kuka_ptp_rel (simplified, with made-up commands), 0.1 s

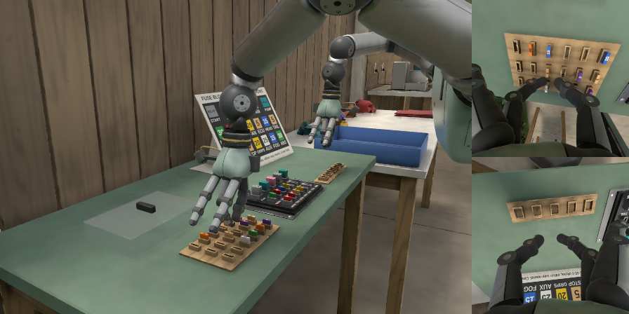R joints 127 62 -121 130 -74 16 76, 416 -269 101, 2 12 -99, 18 98 12, 20, tips 0 -20 145, 23 96 135, 0 18 146, -23 103 129. L joints 123 40 -134 106 -68 13 -132, 526 310 61, 2 12 -99, -17 -98 -12, 10, tips 0 15 145, 23 -102 129, 0 -13 147, -23 -100 131. Torso joints 680. Base. Camera 262 951 373, 36 -90 -26, -93 -37 -1

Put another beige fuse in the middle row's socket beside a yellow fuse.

R: PTP_REL {A1 0.19, A2 0.02, A3 0.08, A4 0.03, A5 -0.14, A6 0.21, A7 0.03}
R: GRIP(20.4)
L: PTP_REL {A1 -0.99, A2 0.11, A3 -0.03, A4 -0.41, A5 0.46, A6 -0.73, A7 -0.27}
L: GRIP(9.3)
SET_torso({t1 -1.4})
